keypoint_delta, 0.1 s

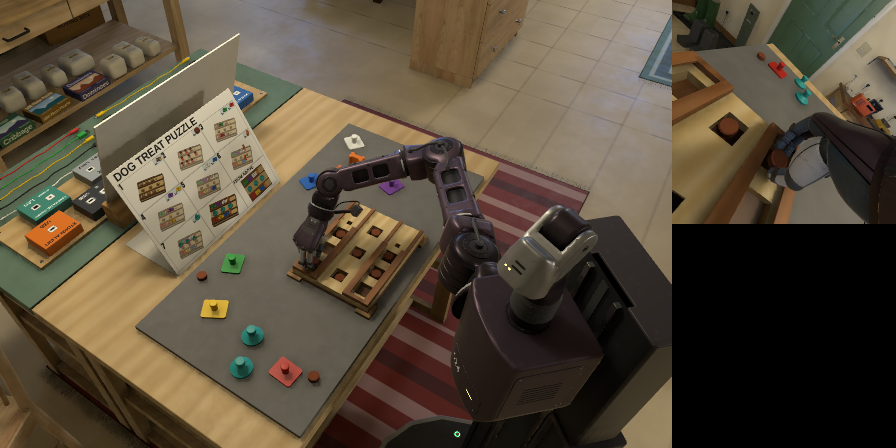R -55 1067 876, 0 100 0, -55 0 -84, 22, tips 12 22 105, 20 57 105, 6 56 105, -8 35 47, -18 35 43. Base. Camera 1120, 0 73 68, 100 0 0

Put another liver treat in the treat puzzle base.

R497492500506501509493501494t500494500i500505500m500506500r500500503l500498502
